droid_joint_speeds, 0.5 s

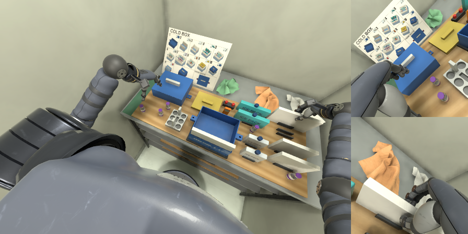R joints 45 27 -15 52 34 -59 -8, 705 -396 112, 0 0 -100, 100 1 0, 20, tips 15 28 125, 24 63 126, 6 63 125, -10 40 66, -21 40 59. L joints -2 43 11 134 46 -90 13, 420 318 225, 0 0 -100, -98 17 0, 96, tips 15 12 123, 21 -106 124, 4 -106 125, -13 -107 122, -28 -104 102. Torso joints 809. Base. Camera 109 30 684, 44 23 -87, 45 -89 0

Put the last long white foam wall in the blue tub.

[0.00, 0.00, 0.00, 0.01, 0.00, -0.01, 0.00, 1.00, 0.000, 0.015, -0.005, -0.001, -0.011, -0.002, 0.000, -0.008, -0.003, 0.000, 0.000, 0.000, 0.000, 0.000, 0.000, 0.00, 0.00, 0.00, 0.00, 0.00, 0.00, 0.00, 0.00, 0.000, 0.000, 0.000, 0.000, 0.000, 0.000, 0.000, 0.000, 0.000, 0.000, 0.000, 0.000, 0.000, 0.000, 0.000, 0.000, 0.000, 0.000, 0.000]
